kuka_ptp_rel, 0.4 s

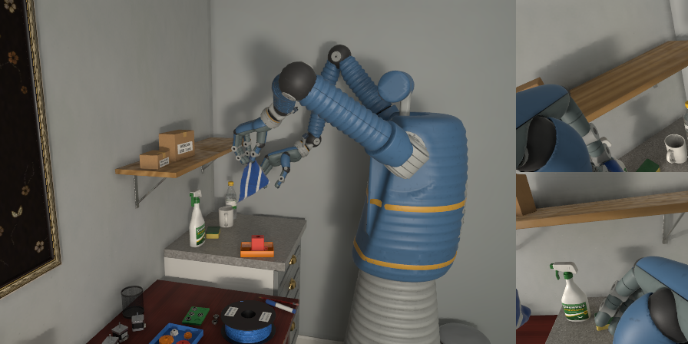R joints 147 5 -11 134 -48 45 63, 604 -211 1159, 14 60 -79, 98 -18 4, 57, tips 26 33 198, 37 116 200, 7 116 200, -22 116 193. L joints 129 31 67 119 -112 -53 93, 644 -11 1316, 15 -24 -96, -96 19 -20, 0, tips 25 -64 198, 38 -84 201, 7 -81 199, -22 -81 194. Torso joints 408. Camera 128 1709 1637, 26 -94 -21, -96 -27 0

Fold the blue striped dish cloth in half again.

R: PTP_REL {A1 -1.58, A2 3.36, A3 0.24, A4 -1.38, A5 -3.18, A6 1.05, A7 0.95}
L: PTP_REL {A1 -1.10, A2 3.04, A3 -0.38, A4 -1.49, A5 4.54, A6 7.70, A7 -12.79}
L: GRIP(0.5)
